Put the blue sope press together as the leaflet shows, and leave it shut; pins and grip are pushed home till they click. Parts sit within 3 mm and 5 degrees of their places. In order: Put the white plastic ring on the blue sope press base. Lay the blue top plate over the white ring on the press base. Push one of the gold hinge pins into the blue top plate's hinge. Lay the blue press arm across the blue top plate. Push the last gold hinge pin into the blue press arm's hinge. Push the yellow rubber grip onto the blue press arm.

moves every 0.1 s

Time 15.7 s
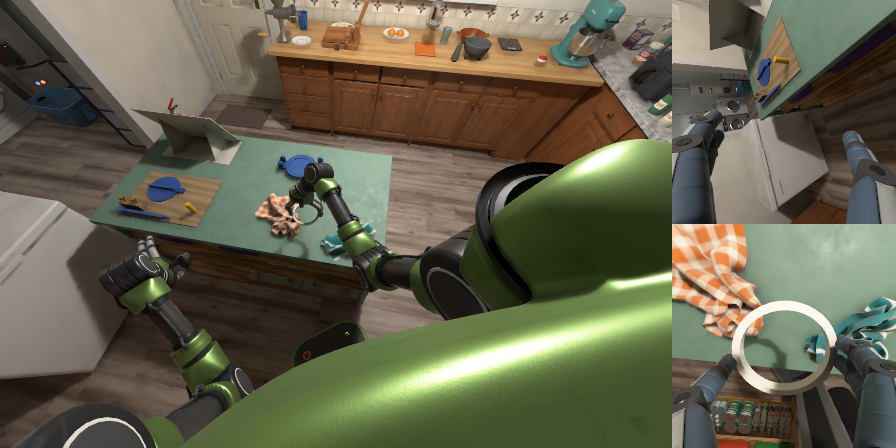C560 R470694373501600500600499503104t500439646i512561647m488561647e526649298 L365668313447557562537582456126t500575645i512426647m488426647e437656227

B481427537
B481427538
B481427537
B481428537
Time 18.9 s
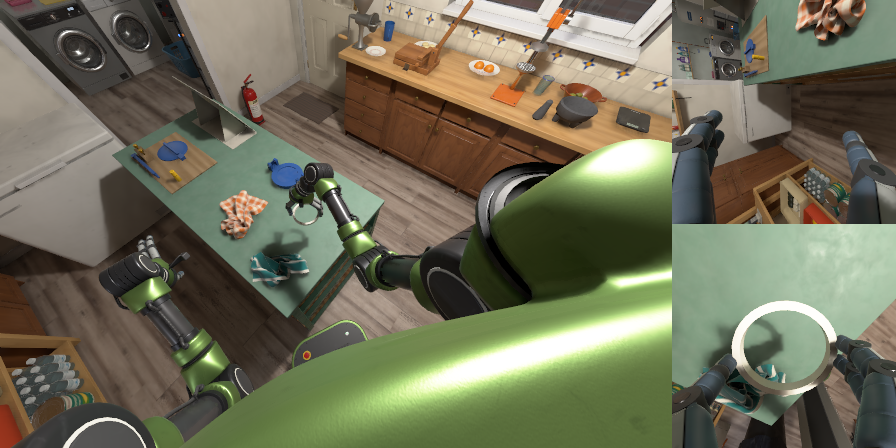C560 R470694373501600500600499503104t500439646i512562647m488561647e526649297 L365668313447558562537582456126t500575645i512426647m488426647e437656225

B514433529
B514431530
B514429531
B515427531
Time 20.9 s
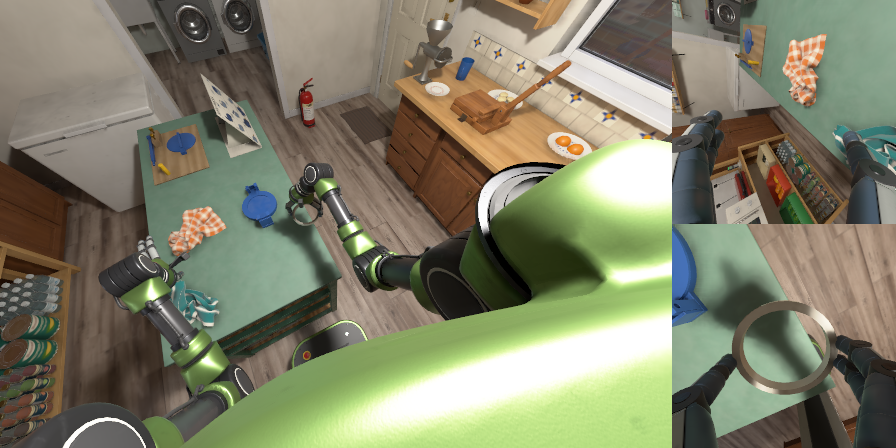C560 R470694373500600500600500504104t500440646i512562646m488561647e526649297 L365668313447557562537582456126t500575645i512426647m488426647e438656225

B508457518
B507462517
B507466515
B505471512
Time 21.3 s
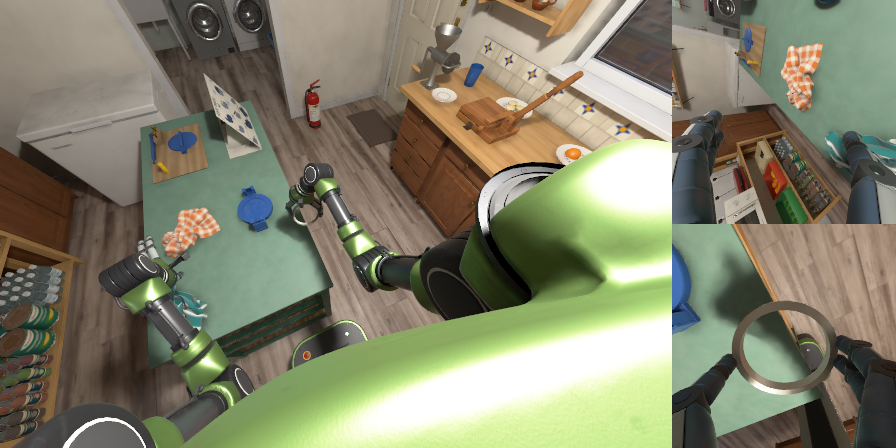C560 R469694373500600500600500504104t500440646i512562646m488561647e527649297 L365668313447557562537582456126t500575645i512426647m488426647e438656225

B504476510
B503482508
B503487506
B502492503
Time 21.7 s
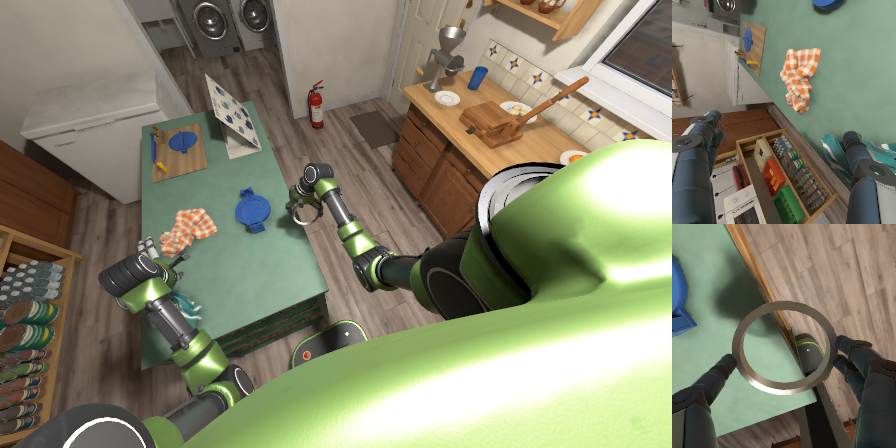C560 R469694373500600500600500504104t500440646i512562646m488561647e528649298 L365668313447557562537582456126t500575645i512426647m488426647e439656225

hold
hold
B500499501
B500498501
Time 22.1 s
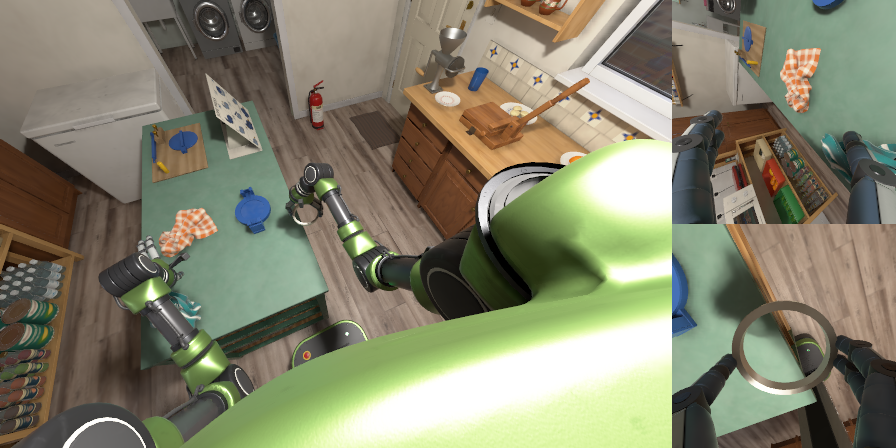C560 R470694373501600500600499504104t500440646i512562646m488561647e529649299 L365668313447558562537582456126t500575645i512426647m488426647e440656226

B500496502
B501496502
B501494502
B501494502
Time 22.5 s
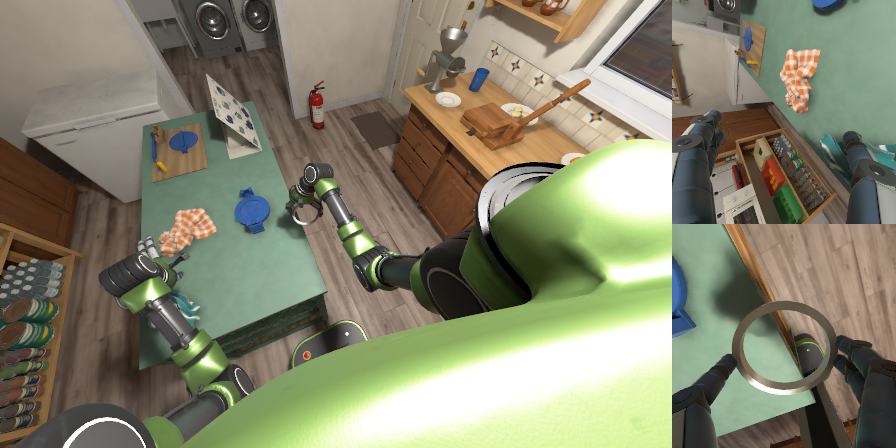C560 R470694373501600500600499504104t500440646i512562646m488561647e528649298 L365668313447558562537582456126t500575645i512426647m488426647e440656226

B501493503
B502493504
B502492504
B502491504
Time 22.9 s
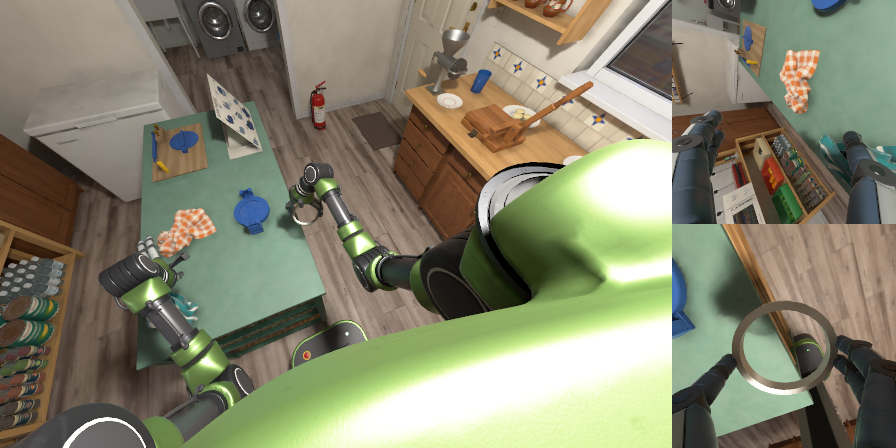C560 R470694373501600500600499504104t500440646i512562646m488561647e528649298 L365668313447557562537582456126t500575645i512426647m488426647e440656226

B501490504
B501490504
B502490504
B502489505
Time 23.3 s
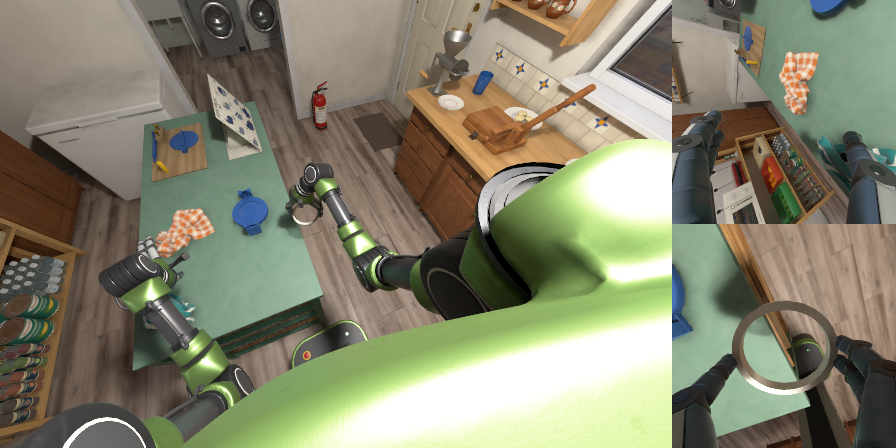C560 R470694373501600500600500504104t500440646i512562646m488561647e528649298 L365668313447557562537582456126t500575645i512426647m488426647e440656226

B502489505
B502489505
B502489504
B502488505
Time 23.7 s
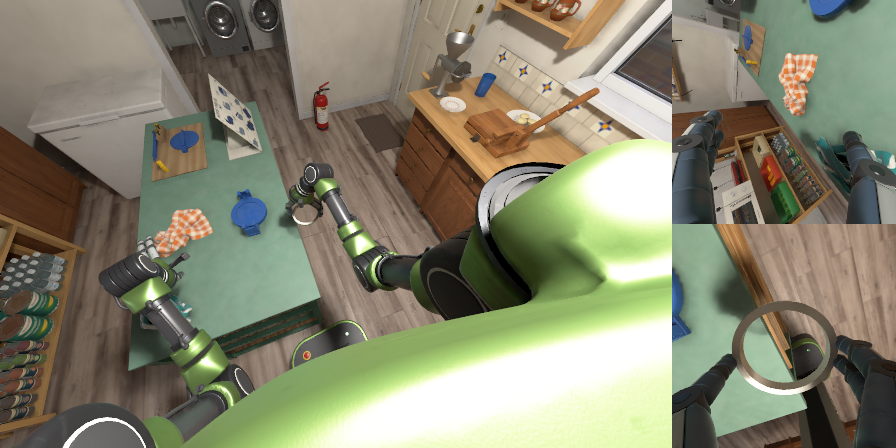C560 R470694373501600500600499504104t500440646i512562646m488561647e529649299 L365668313447558562537582456126t500575645i512426647m488426647e440656226

B502489505
B502489505
B502490504
B502490504
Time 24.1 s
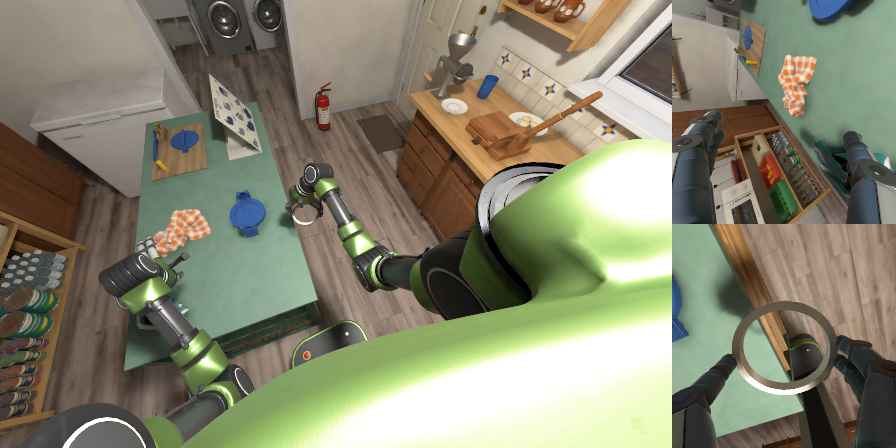C560 R470694373501600500600499504104t500440646i512562646m488561647e528649298 L365668313447557562537582456126t500575645i512426647m488426647e440656226

B502490504
B502490504
B501491504
B501492504
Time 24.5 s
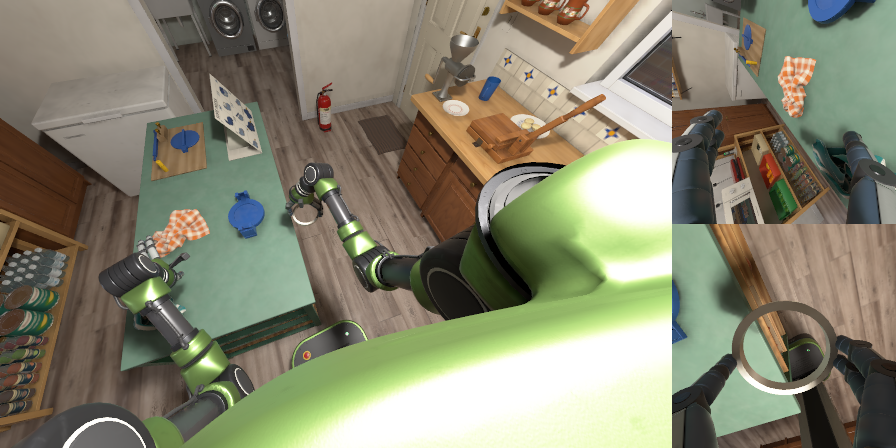C560 R470694373501600500600499504104t500440646i512562646m488561647e528649298 L365668313447558562537582456126t500575645i512426647m488426647e440656226

B501493503
B502494503
B501494502
Ri500485502m500486501 B501495502
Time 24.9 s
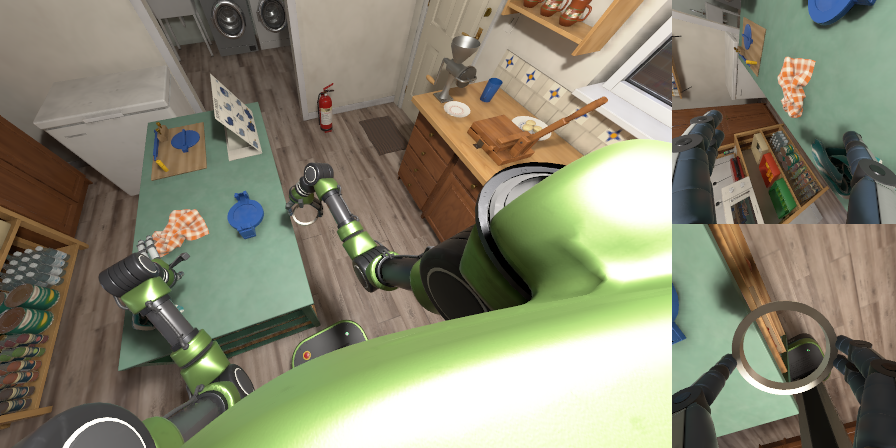C560 R470694373501600500600499504104t500440646i512562646m488561647e528649299 L365668313447557562537582456126t500575645i512426647m488426647e440656226

B500496502
B501497502
hold
hold
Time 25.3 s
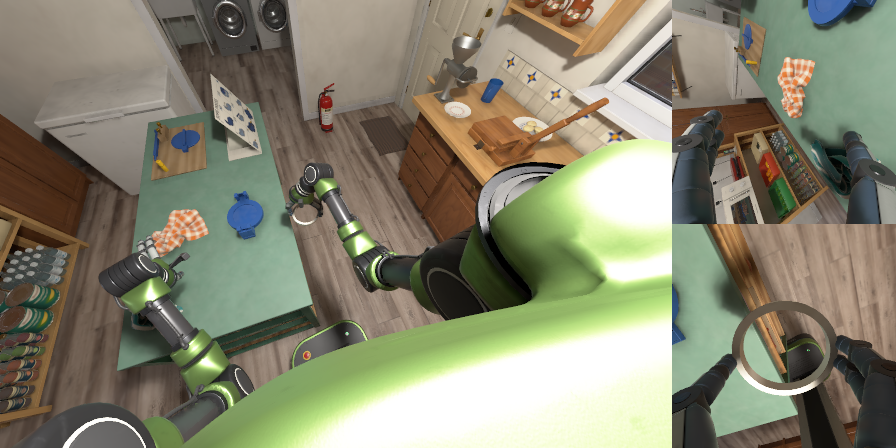C560 R470694373500600500600500504104t500439646i512562647m488561647e528649299 L365668313447557562537582456126t500575645i512426647m488426647e440656226

hold
hold
hold
hold
hold
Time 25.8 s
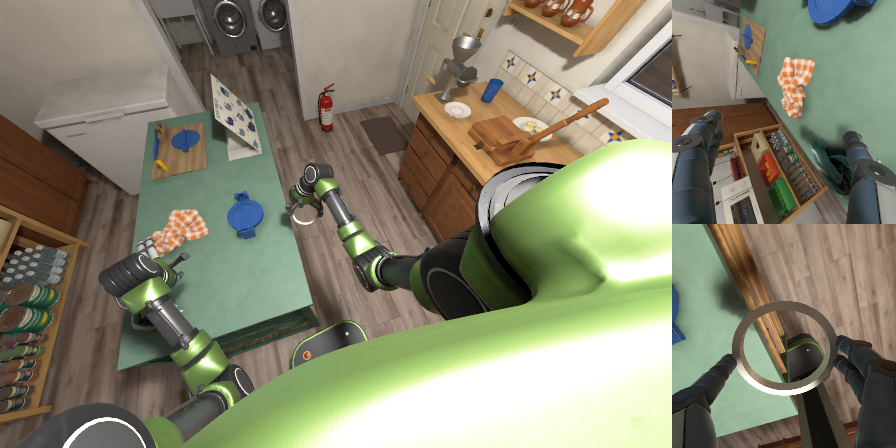C560 R470694373501600500600499504104t500439646i512562647m488561647e529649299 L365668313447557562537582456126t500575645i512426647m488426647e440656226

hold
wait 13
R500500498
R493504491500498500500
R486509483500497500500
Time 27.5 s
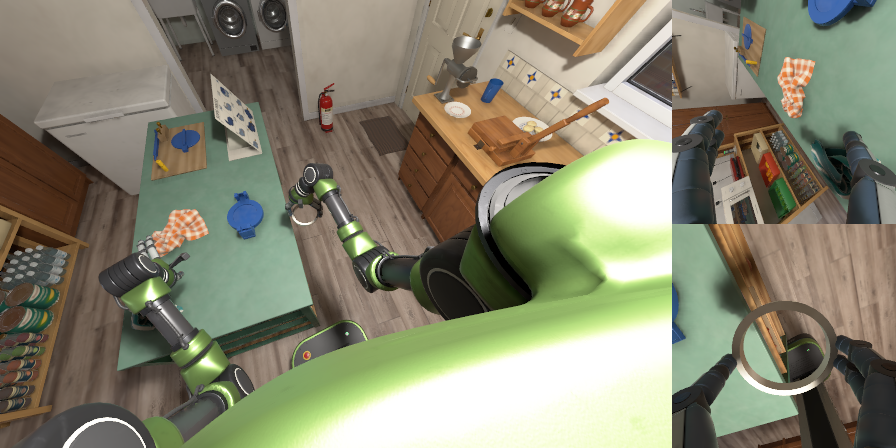C560 R469694372501600500600499504104t500439646i512562647m488561647e528649298 L365668313447557562537582456126t500575645i512426647m488426647e440656226

R479514476500495500500
R477516472500495500500
R478515474500495500500
R482512478500496501500
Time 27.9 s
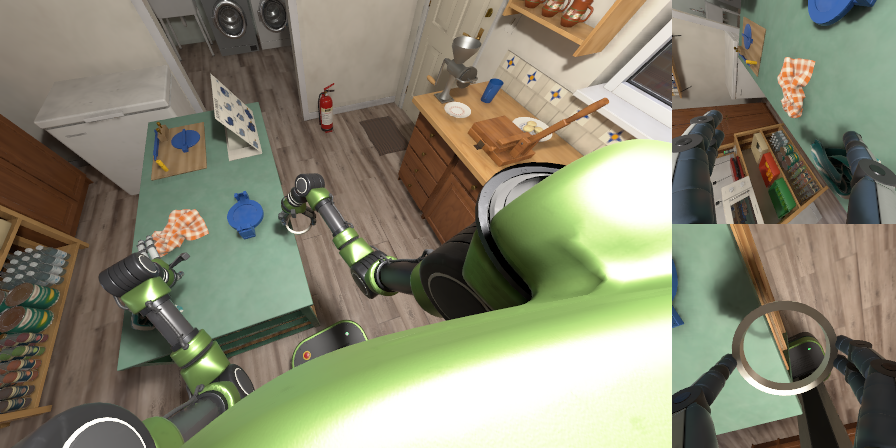C560 R463699365501600500600499509104t500439646i512562647m488561647e527650295 L365668313447558562537582456126t500575645i512426647m488426647e440656226

R488508485500497501500
hold
hold
hold
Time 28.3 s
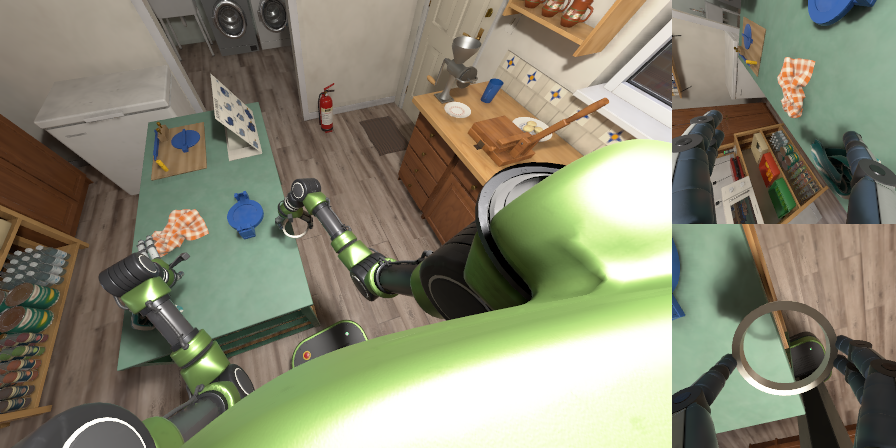C560 R459701362500600500599500511104t500439646i512562647m488561647e527651294 L365668313447558562537582456126t500575645i512426647m488426647e440656226

hold
hold
R501499499
hold
R502499499
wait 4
